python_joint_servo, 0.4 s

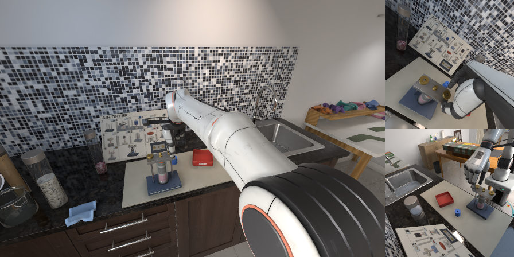R joints -8 0 96 -17 55 -10, 639 98 197, -1 1 -100, 100 9 -1, 28, tips 21 32 176, 21 101 178, 9 62 106, -14 57 94, -30 56 85. Torso joints 430. Camera 30 136 618, 86 -20 -46, -23 -97 0
arm.servo_j([-0.140, 0.004, 1.679, -0.289, 0.955, -0.183])
arm.gripper.move(0.028)
arm.move_thumb(0.021, 0.032, 0.176)
arm.move_index(0.021, 0.101, 0.178)
arm.move_middle(0.009, 0.062, 0.106)
arm.move_ring(-0.014, 0.057, 0.094)
arm.move_little(-0.030, 0.056, 0.085)
torso.move(0.430)

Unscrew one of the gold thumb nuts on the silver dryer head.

arm.servo_j([-0.140, 0.004, 1.685, -0.287, 0.945, -0.179])
arm.move_thumb(0.022, 0.032, 0.176)
arm.move_ring(-0.014, 0.058, 0.094)
